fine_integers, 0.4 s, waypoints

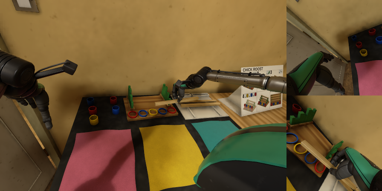R 450 -585 904, -2 -10 -99, 97 -25 1, 11, tips 15 32 125, 21 59 125, 5 57 126, -12 52 121, -27 54 110. L 538 -14 1006, 0 0 -100, -100 0 0, 96, tips 15 12 123, 21 -106 124, 4 -106 125, -13 -107 122, -28 -104 102. Base. Head -38 28. Camera 134 -56 1300, 62 -54 -56, -61 -79 9
44968,-58521,90388,24287,18736,-1174,1083,1485,3198,12456,2095,5868,12521,478,5693,12565,-1179,5194,12059,-2723,5422,10963,53831,-1382,100630,-22210,22213,15,9600,1501,1198,12309,2110,-10566,12424,396,-10619,12530,-1255,-10691,12154,-2814,-10438,10222,0,0,0,-6621,4898

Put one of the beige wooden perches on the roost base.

52191,-49607,90984,24153,18855,-1162,0,1442,4865,11889,2039,5105,12218,470,4807,12144,-1176,5176,12051,-2728,5416,10964,53838,-1383,100626,-22213,22220,6,9600,1501,1198,12309,2111,-10566,12424,396,-10619,12530,-1255,-10691,12154,-2815,-10438,10222,1,14,0,-6618,4905
